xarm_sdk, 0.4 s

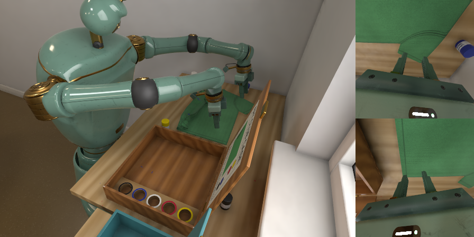R 583 135 78, 20 7 -98, -27 96 2, 37. L 639 408 82, 21 1 -98, 17 99 4, 40. Base. Camera 724 -588 672, -32 71 -63, 91 42 1
right.set_servo_cartesian([582.8, 135.5, 77.7, 179.1, 12.3, -164.8])
right.set_gripper_position(282)
left.set_servo_cartesian([639.2, 407.9, 82.0, 177.7, 11.6, 169.9])
left.set_gripper_position(308)
base.move(0.0, 0.0, 0.0)

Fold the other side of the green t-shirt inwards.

right.set_servo_cartesian([603.9, 128.4, 67.3, 179.6, 15.5, -170.7])
right.set_gripper_position(259)
left.set_servo_cartesian([667.6, 403.8, 68.3, 179.1, 13.2, 162.9])
left.set_gripper_position(289)
